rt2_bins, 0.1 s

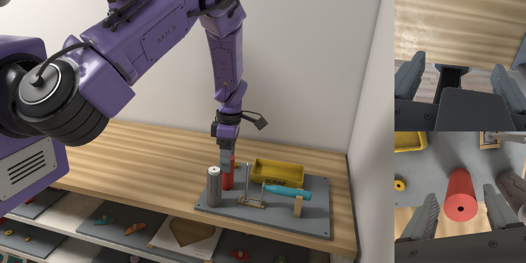R 508 -345 85, 0 0 -100, -99 -17 0, 63. L 600 15 379, 0 0 -100, 0 -100 0, 94. Base. Camera -238 -583 537, 83 37 -42, 40 -92 -1

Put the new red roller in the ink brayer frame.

0 128 128 128 128 128 128 85 128 128 128 128 128 128 0 128 128 128
